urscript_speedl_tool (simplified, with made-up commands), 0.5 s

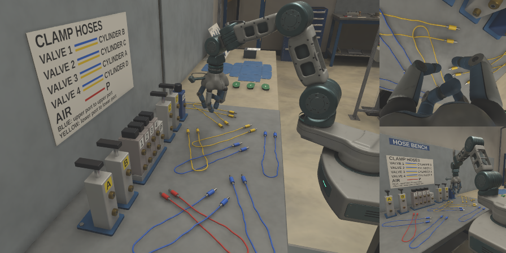R 98 472 1076, 0 100 7, 53 -6 84, 17, tips 0 -18 158, 41 0 158, 0 18 157, 23 0 99. Base. Camera 606, 0 46 89, 100 1 0

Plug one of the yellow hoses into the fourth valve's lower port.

speedl(in_tool([0.061, -0.055, 0.078, -0.01, 0.03, 1.42]), a=5)
rq_move(228)
set_thumb([0.000, 0.000, 0.000])
set_index([0.000, 0.000, 0.000])
set_middle([0.000, 0.000, 0.000])
set_ring([0.000, 0.000, 0.000])
set_base([0.000, 0.000, 0.000])
